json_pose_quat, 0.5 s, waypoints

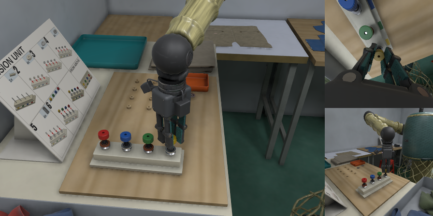R 621 295 909, 0 0 -100, -42 -91 0, 23. Base. Camera 374 843 1426, 36 -73 -58, -90 -44 0
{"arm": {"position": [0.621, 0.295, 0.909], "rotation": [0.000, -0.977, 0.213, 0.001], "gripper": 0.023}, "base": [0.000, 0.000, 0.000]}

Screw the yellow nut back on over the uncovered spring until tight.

{"arm": {"position": [0.622, 0.296, 0.908], "rotation": [0.001, -0.733, 0.680, 0.002], "gripper": 0.018}}
